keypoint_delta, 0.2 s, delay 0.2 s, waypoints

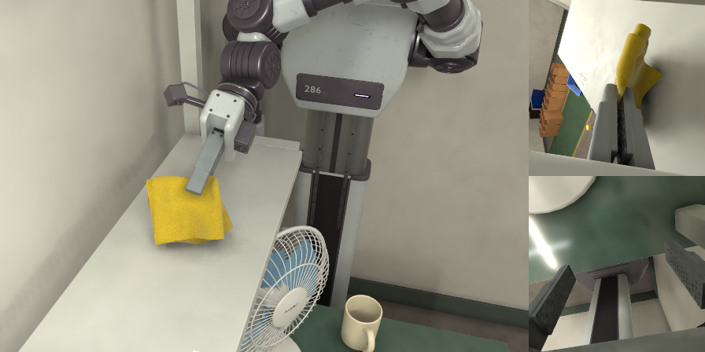R -13 841 803, 0 100 0, -97 0 23, 104. L -83 395 519, -32 51 -80, -3 83 55, 3. Camera 919, 2 57 82, 100 -4 0

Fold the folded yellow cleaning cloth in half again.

R501500500500499500500499500 L493510550505522518506532518
